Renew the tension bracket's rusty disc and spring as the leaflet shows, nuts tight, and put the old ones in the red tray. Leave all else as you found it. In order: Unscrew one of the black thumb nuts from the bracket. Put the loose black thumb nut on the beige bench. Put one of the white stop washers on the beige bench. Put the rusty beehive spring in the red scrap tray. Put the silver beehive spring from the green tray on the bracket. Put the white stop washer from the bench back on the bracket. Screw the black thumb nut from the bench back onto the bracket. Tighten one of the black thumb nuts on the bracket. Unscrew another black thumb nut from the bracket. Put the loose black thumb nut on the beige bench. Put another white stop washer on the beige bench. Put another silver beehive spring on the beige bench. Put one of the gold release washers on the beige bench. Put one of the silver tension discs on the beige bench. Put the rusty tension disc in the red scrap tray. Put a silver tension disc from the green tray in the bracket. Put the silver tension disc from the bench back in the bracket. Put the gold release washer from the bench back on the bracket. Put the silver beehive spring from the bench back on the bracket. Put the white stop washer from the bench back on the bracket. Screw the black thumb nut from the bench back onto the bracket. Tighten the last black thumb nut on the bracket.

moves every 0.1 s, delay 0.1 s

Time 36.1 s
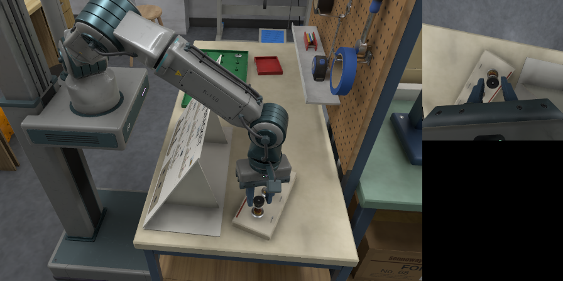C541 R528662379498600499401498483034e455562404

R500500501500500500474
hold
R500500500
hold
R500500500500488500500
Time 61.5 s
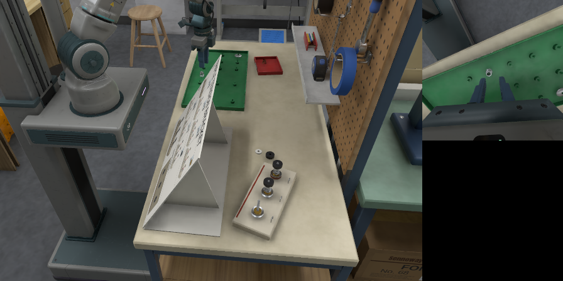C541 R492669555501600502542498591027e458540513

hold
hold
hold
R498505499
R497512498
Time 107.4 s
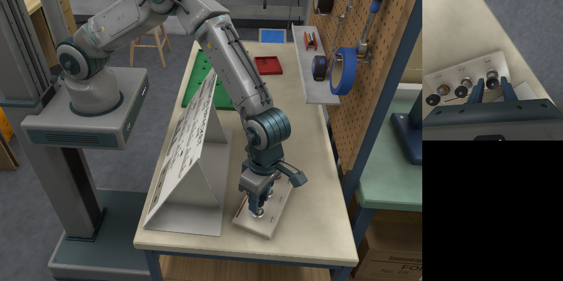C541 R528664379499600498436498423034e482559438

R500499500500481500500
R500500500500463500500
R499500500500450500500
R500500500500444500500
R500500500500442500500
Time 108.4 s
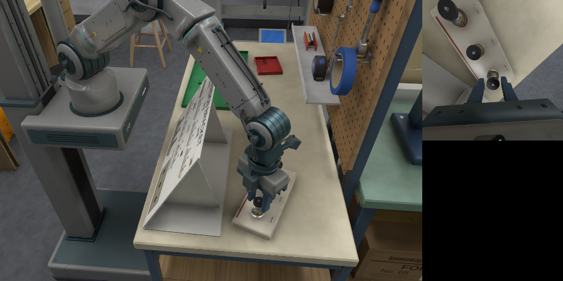C541 R528664379502600498572498430034e473556427

R500500500500441500500
R500501500500442500500
R500500500500442500500
R500500500500442500500
R499500500500442500500e487503483
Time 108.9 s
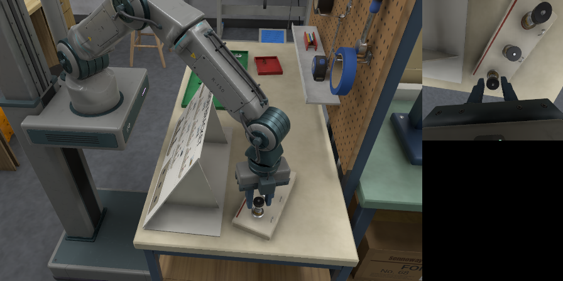C541 R529664379502600501596498527034e467557420

R500500501500442500500
R500500500500441500500
R500500500500441500500
R500500500500442500500
R500499500500442500500
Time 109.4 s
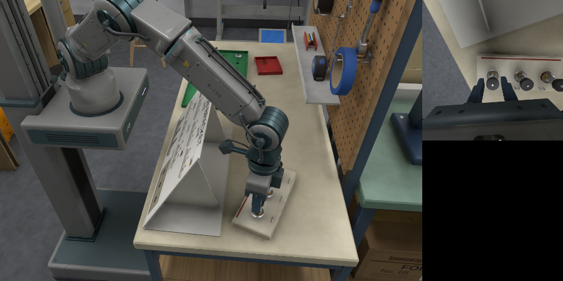C541 R528664380500600502524498597034e461558412

R500500500500442500500e488509484
R500500500500442500500
R500500500500442500500
R500500501500441500500
R500501501500441500500
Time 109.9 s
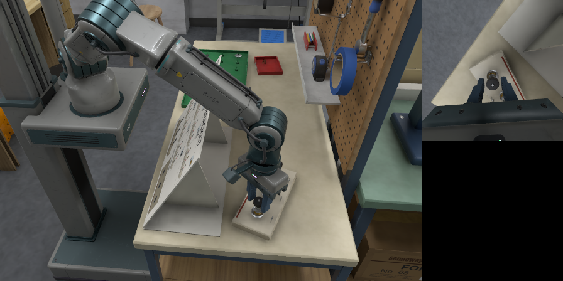C541 R528664380499600501429498570034e455562405

R500500500500442500500e490512486
R500500500500442500500
R500500500500442500500
R500500500500442500500
R500500500500442500500
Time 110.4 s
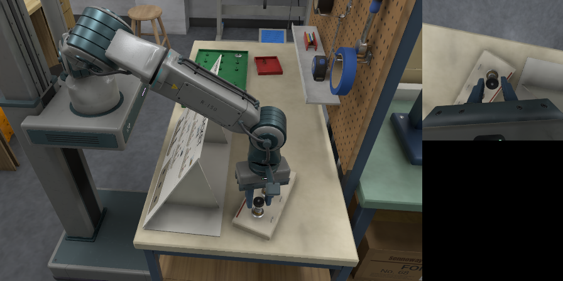C541 R528664380498600499404498473034e451568398

R500500500500446500500e491513488
R500500500500453500500
R500500500500471500500
hold
R500500500500498500500
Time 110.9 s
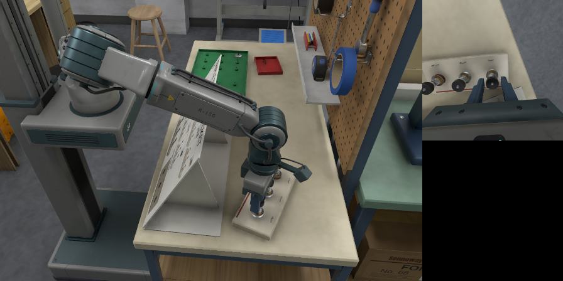C541 R528664379499600498457498410034e447573393

R500500500
hold
R500499500500500499474
R500500500
hold
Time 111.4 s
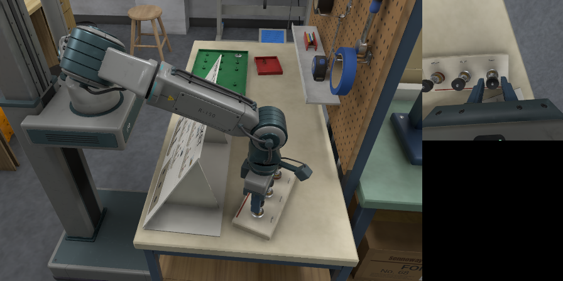C541 R528664379500600498458498409025e447573393

R500500500
R500500500500503500500
R500500500500517500500
R500500500500533500500
R500500500501547500500
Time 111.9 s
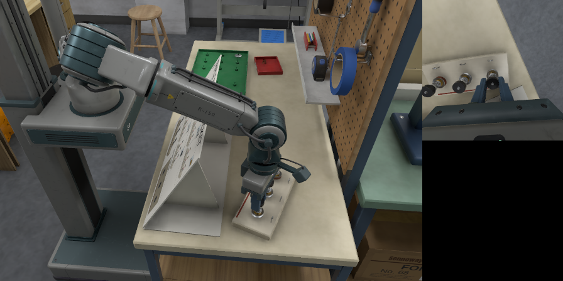C541 R528664379500600498445498417024e447573394

R500500500501554500500
R500500499500557500500e507491509
R499500499500558500500
R499500499500559500500
R499500499500559500500
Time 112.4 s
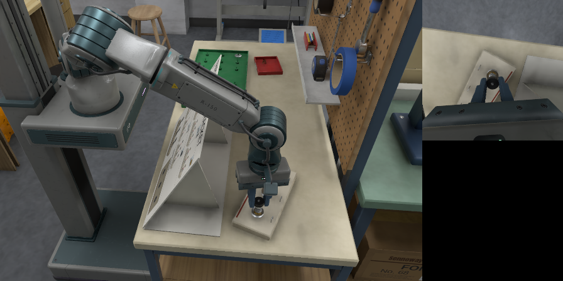C541 R528664380498600500400498499024e451567399

R499500499500559500500
R499500499500559500500
R499500499500558500500e509491512
R499500500500558500500
R499500500500559500500
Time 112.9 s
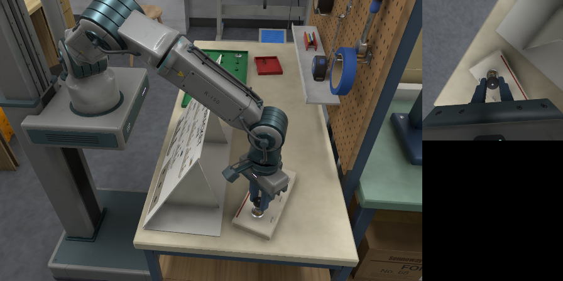C541 R528664380499600502458498591024e457561407

R498500500500559500500
R498500500500558501500
R498500500500558501500e510495513
R498500500500559501500
R498501500500559501500
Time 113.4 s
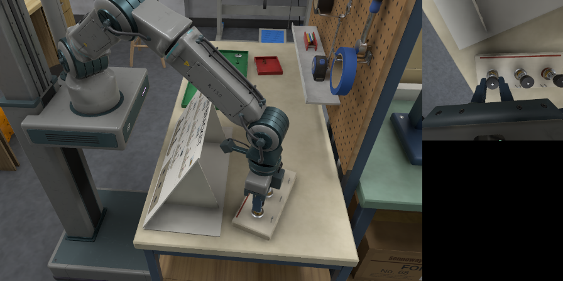C541 R529664379501600501558498581024e463558414

R498501500500558500500
R499501500500558500500
R499501501501559500500
R499501501501559500500e510499513
R499501501500558500500
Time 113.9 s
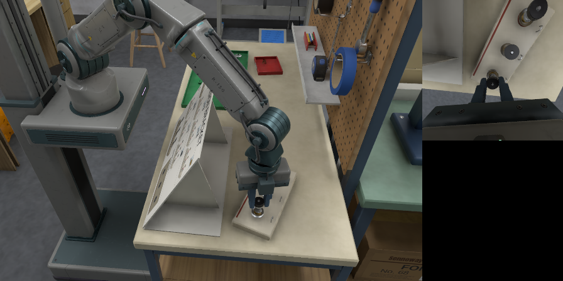C541 R529664379502600500599498490024e469556422

R499501501500558500500
R499501500500559500500
R499501500500559500500
R499501500500559500500e510502513
R500501500500559500500
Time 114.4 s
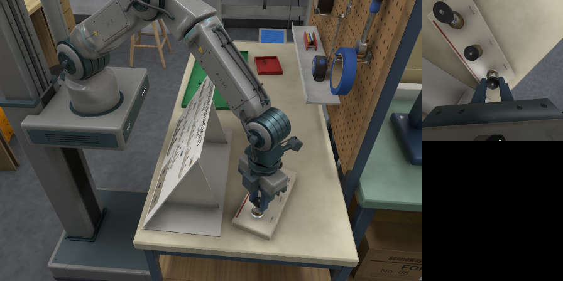C541 R528664379501600499551498414024e474556429

R500501500500559500500
R500501500500558500500
R500501500500553500500
R500501500500544500500
R500501500500527500500
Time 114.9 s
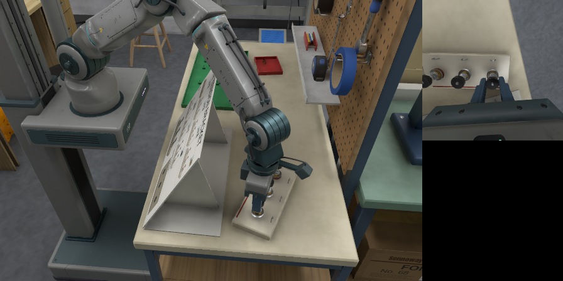C541 R528664379500600498458499409025e480558435

R500501500500511501500
hold
hold
R500501500500501500514
R500501500500501500510
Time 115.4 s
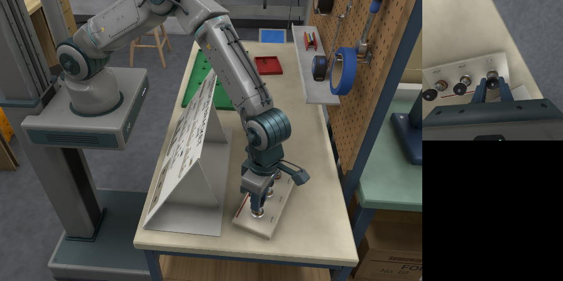C541 R528664379499600499444498417024e481559437

hold
hold
R500498500
R500493500
R501486501
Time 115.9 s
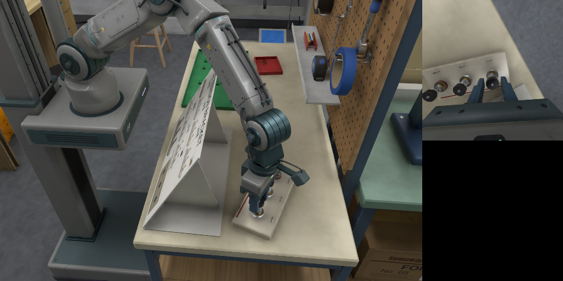C541 R528664379499600499443498418034e481559437

R504479509500499500500
R509476518500498500500
R516483532500496500500
R521493542500495500500e502491522
R524500547500494500500
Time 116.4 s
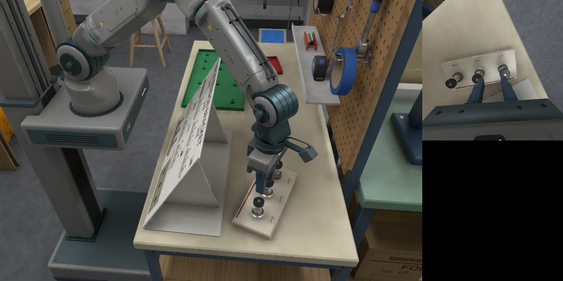C541 R532655388500600498447498415034e480554443

R523501545500494500500e509500529
R520502539500494500500e510503527
R517504532500494500500
R510505519500495500500
R505506510500497500500
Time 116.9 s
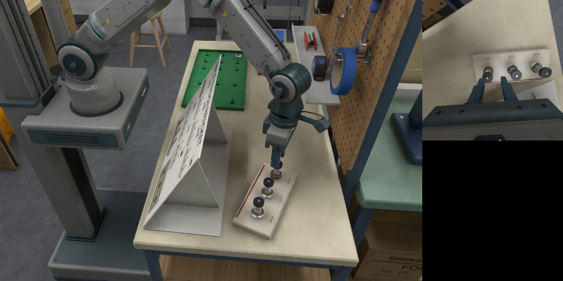C541 R543656408500600498456498410034e483553456

R502504504
hold
hold
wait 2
R500508500500502500500
R499515500500504500500
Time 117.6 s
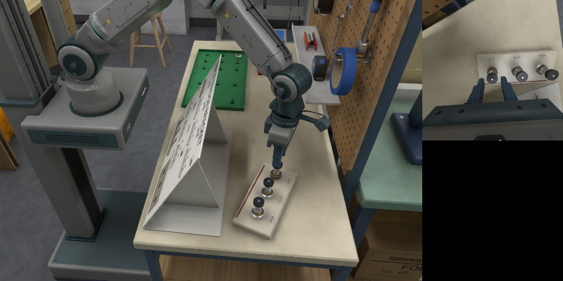C541 R544658410500600498457498410034e484554457

R499517501500505500500e509510505
R500513501500505500500e509510508
R500508501
R500503500500502500500
R500500499
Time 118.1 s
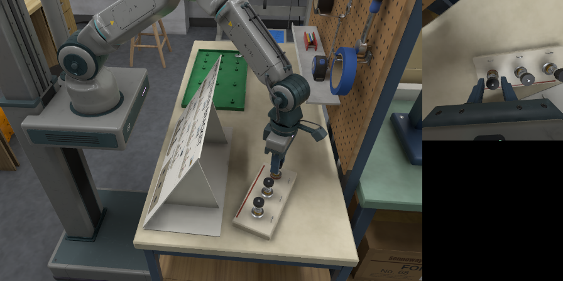C541 R544664410499600498451498413034e488558459

hold
R500500500500500500475
hold
hold
hold
R499500500500496500500
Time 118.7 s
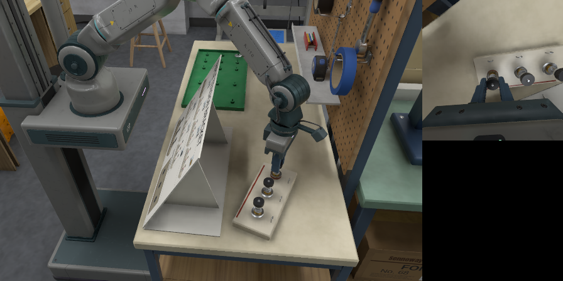C541 R544664410499600498450498413024e488558459

R500500500500476500500
R500500500500455500500
R500500500500444500500
R500500500500442500500
R500500499500441500500
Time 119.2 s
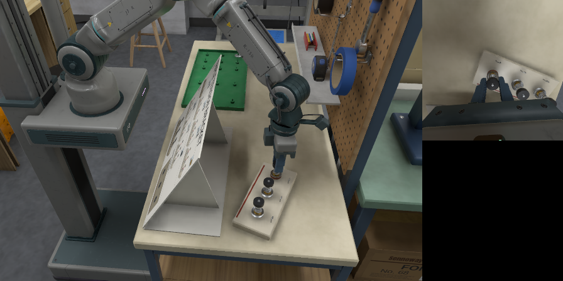C541 R544664410501600498511498401024e486557455

R500500499500441500500
R500500499500442500500
R500500499500442500500
R500500499500442500500
R500500499500441500500e490498479
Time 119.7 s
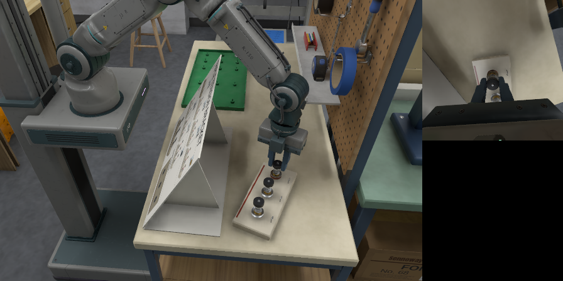C541 R544664410502600499592498460024e482555446

R500500499500441500500
R500499499500442500500
R501499499500442500500
R501499499500442500500
R501499499500441500500
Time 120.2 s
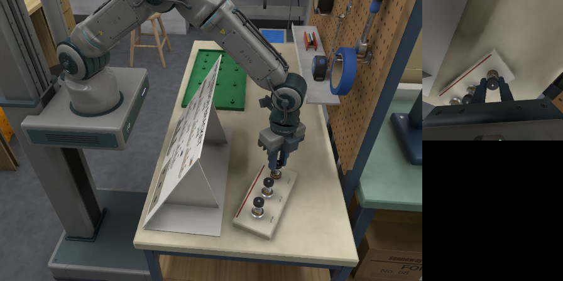C541 R544664411501600501581498559024e477554437

R501500499500441500500
R501499499500442500500
R501499499500442500500
R501499499500442500500e492507480
R501500499500441500500
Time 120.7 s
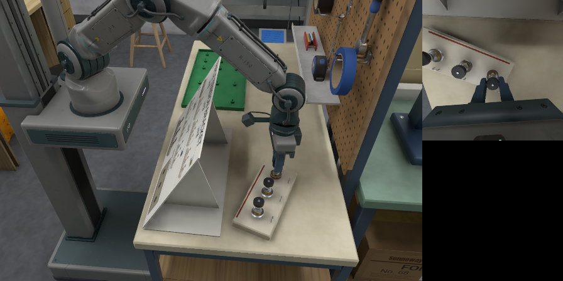C541 R544664411499600502479498598024e472556426

R501500500500441500500
R501500500500442500500
R501499500500442500500
R501499500500442500500
R501499500500441500500e493511482
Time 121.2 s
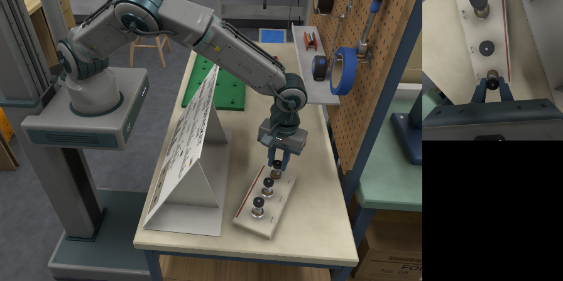C541 R544664411498600500409498541024e469559419

R501499500500441500500
R500499500500442500500
R500499500500442500500
R500499500500441500500
R500499500500441500500e494514484
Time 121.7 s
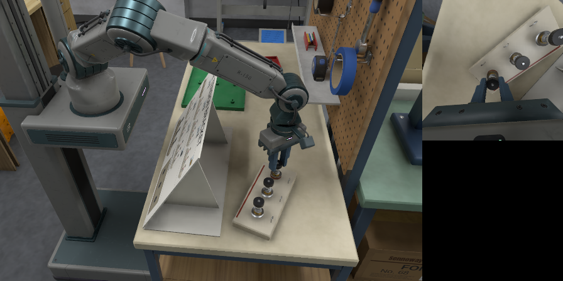C541 R544664410499600498426498433024e465566410

R500499500500442500500
R500499500500446500500
R500499500500465500500
R500499500500486500500
hold
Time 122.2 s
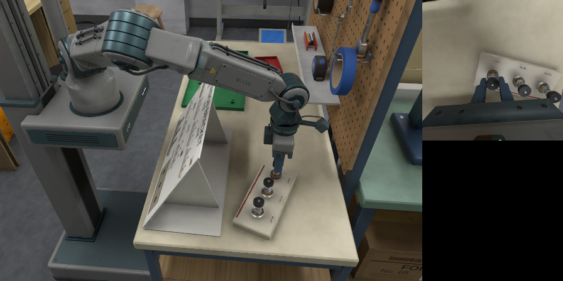C541 R544664410500600498489498401024e463571405

hold
R499499500500500500515
R499499500500500500510
hold
hold
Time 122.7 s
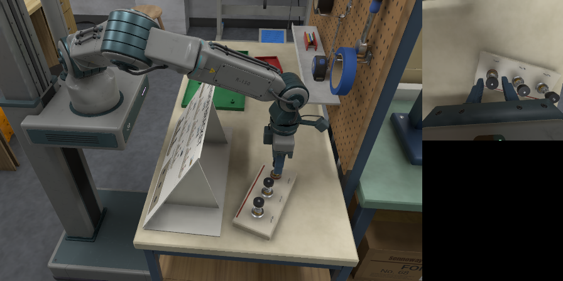C541 R544664410501600498490498401034e463571404

R500500500500504500500
R500500500500523500500
R500500500500544500500
R501500500500556500500e505490511
R500500500500558500500
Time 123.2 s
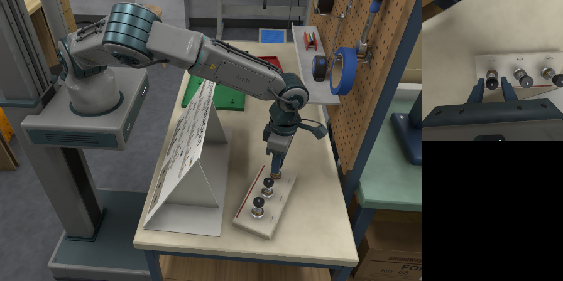C541 R544664410500600498450498413034e464568407

R500500500500559500500
R500499500500559500500
R500500501500558500500
R500500500500558500500
R500500500500558500500e506492514
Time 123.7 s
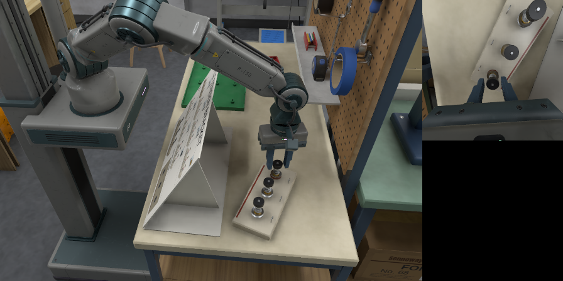C541 R544664411498600500401498510034e468561416

R500500500500559500500
R499500500500559500500
R500499500500558500500
R500500500500558500500
R500500500500558500500
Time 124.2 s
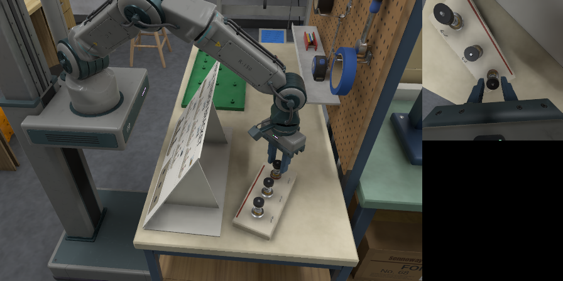C541 R544664411499600501450499586034e471558422

R500500500500558500500
R500499500500558500500
R500499500500559500500e507496514
R500500500500559500500
R500501500500558500500
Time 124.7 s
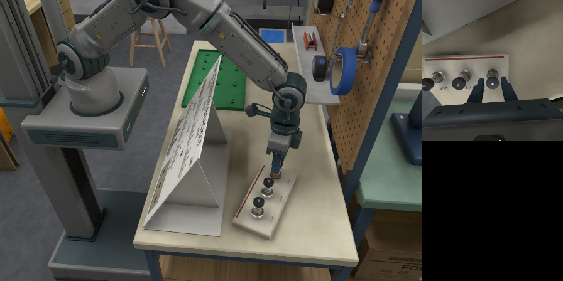C541 R544664411501600501559498581034e475555433

R500500500500558500500
R500499500500558500500
R500499500500558500500
R500500500500558500500
R500500500500559500500
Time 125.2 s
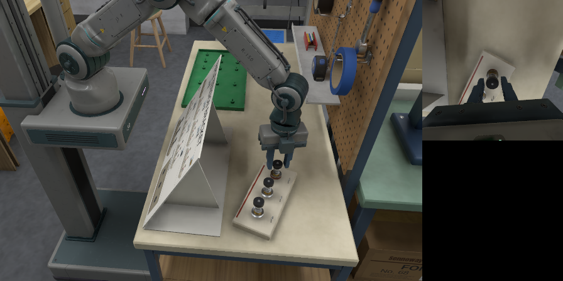C541 R545664410502600500600498501034e479554440

R500500500500559500500
R500500500500558500500
R500500500500558500500e506502515
R499500500500558500500
R499500500500558500500
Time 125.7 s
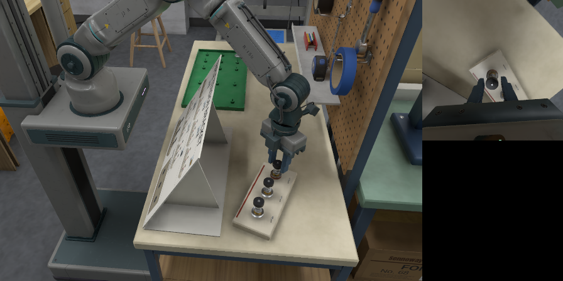C541 R544664410501600499541499409034e484555451

R500500500499558500500
R500500500499558500500
R500500500500555500500
R500500500500535500500
R500500500500514500500
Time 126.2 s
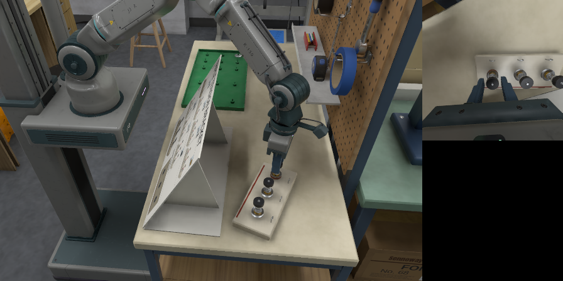C541 R544664410500600498452498412034e488558459

hold
hold
R500500500500499500474
hold
hold
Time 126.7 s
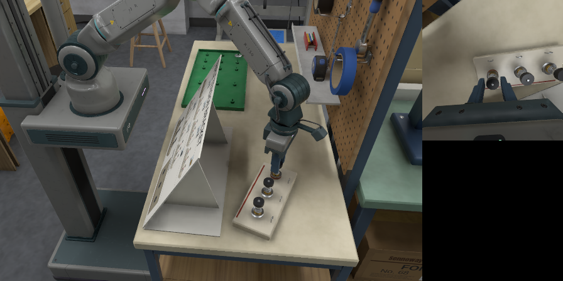C541 R544664410500600498451498413024e488558459

hold
R500500500500496500500
R500500500500477500500
R500500500500456500500
R500500500500444500500e491494481
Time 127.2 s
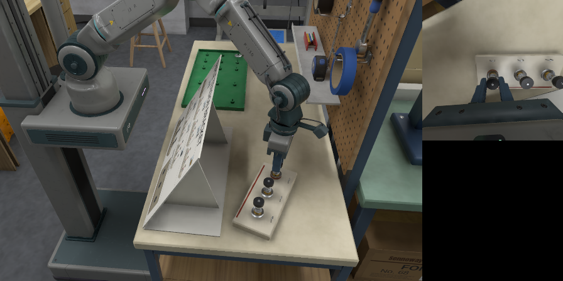C541 R544664410500600498470498405024e487558458

R500500499500442500500
R500500499500442500500
R500500499500442500500
R500500499500441500500
R500500499500441500500
